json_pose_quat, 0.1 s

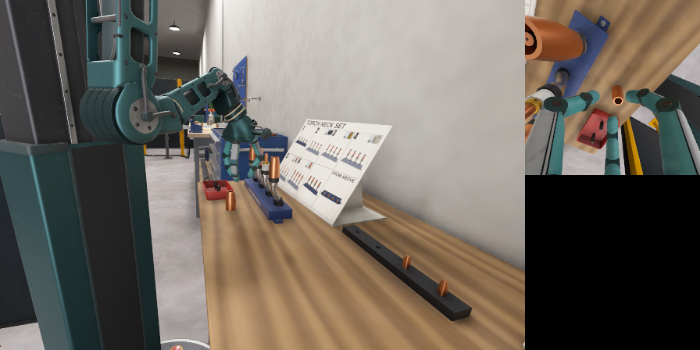R 142 244 113, 0 0 -100, -76 -64 0, 46, tips 0 -31 153, 27 16 152, -27 15 152. Base. Camera 415 -341 283, -32 91 -26, 94 34 4
{"arm": {"position": [0.142, 0.244, 0.113], "rotation": [0.002, -0.907, 0.422, -0.001], "gripper": 0.046, "thumb": [0.000, -0.031, 0.153], "index": [0.027, 0.016, 0.152], "middle": [-0.027, 0.015, 0.152]}, "base": [0.000, 0.000, 0.000]}

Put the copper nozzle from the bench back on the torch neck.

{"arm": {"position": [0.119, 0.240, 0.086], "rotation": [0.002, -0.905, 0.426, 0.000], "gripper": 0.045, "middle": [-0.026, 0.016, 0.152]}}
